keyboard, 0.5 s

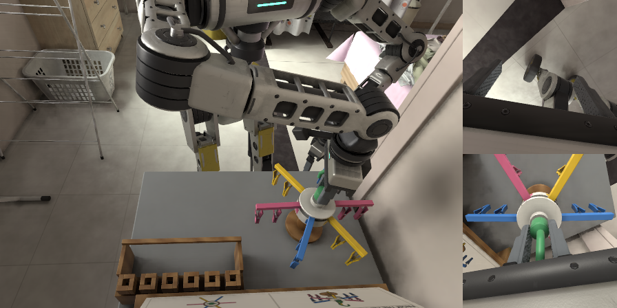R 224 452 312, 0 100 0, 22 0 98, 26. L 376 763 652, 0 100 0, -76 0 -65, 110. Base. Camera 1405, 6 74 66, 100 -7 0

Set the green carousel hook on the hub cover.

R> f5 x26
